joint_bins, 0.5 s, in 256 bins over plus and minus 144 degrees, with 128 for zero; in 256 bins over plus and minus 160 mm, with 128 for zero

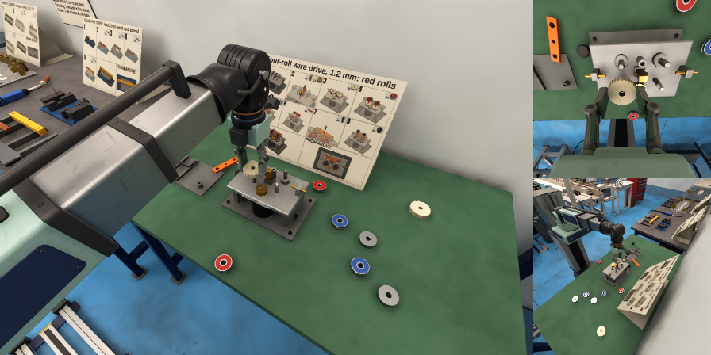R joints 3 98 91 91 0 -98 -4, 684 -36 144, 0 0 -100, 0 -100 0, 45. Torso joints 650. Base. Camera 344 -295 546, 58 38 -72, 52 -85 -2

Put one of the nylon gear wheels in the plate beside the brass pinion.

128 126 127 127 128 130 128 94 128 128 128 128
